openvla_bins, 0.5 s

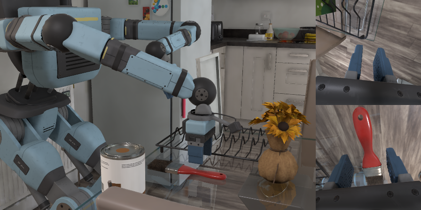R 115 134 1070, 1 97 23, -43 21 -88, 60. L 58 -43 1489, 38 92 3, -82 32 48, 23. Camera 1201, 0 -97 -23

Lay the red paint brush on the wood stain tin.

128 158 135 128 126 128 164 128 128 128 128 128 128 61
